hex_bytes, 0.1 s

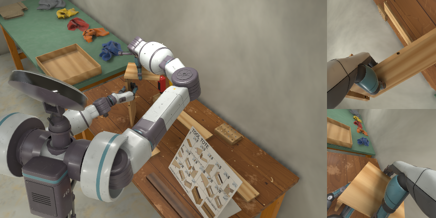R -138 1104 1609, 8 100 -2, 10 1 99, 119, tips 22 -26 145, 31 139 148, 6 139 149. L -228 1225 1609, 9 2 100, -100 2 9, 8, tips 21 -44 153, 29 -72 155, 5 -72 153. Base. Camera 1500, -1 66 75, 100 1 0

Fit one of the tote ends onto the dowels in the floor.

800800800800800800000800800800800800800800800800800800800800800800FFF800800800800800800800800800800800800
